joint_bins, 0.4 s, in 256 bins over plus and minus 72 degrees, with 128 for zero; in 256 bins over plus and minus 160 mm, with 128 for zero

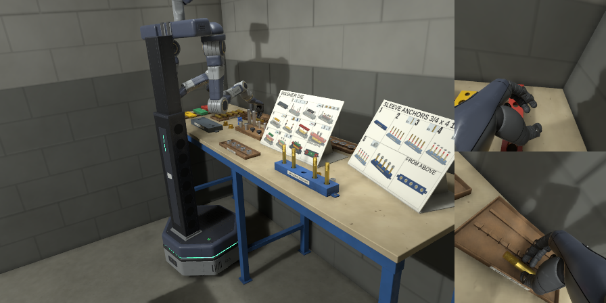R joints -35 1 14 93 158 63 -149, 458 -117 37, -1 -7 -100, 99 -11 0, 14, tips 15 32 124, 24 62 126, 6 61 126, -10 40 66, -22 39 60. L joints -24 -3 9 109 131 79 -59, 472 270 172, 71 4 -71, 5 -100 0, 27, tips 15 -26 125, 24 -68 126, 6 -67 126, -10 -40 66, -22 -39 59. Torso joints 745. Base. Camera -1021 -1582 595, 59 72 -35, 75 -66 -8

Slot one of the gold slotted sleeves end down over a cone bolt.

128 130 128 125 126 128 132 37 128 128 128 128 128 128 128 128 128 128 128 128 128 128 128 128 128 128 128 128 128 128 72 128 128 128 128 128 128 128 128 128 128 128 128 128 128 128 128 128 128 128
